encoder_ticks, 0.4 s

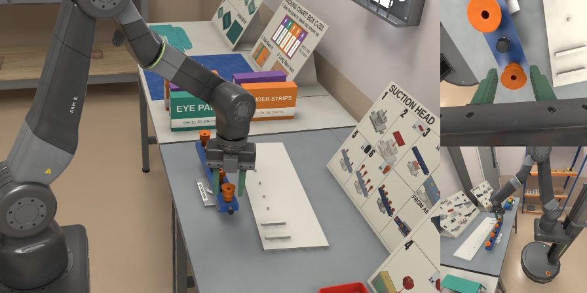R joints -17 32 95 0 53 123, 504 70 104, -1 0 -100, 96 -28 -1, 46. Torso joints 476. Base. Camera 227 -861 809, 22 83 -52, 97 -24 4
1853,2417,3127,2052,2650,3451,46,476,0,0,2048

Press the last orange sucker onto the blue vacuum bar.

1847,2358,3110,2052,2725,3457,46,476,0,0,2048
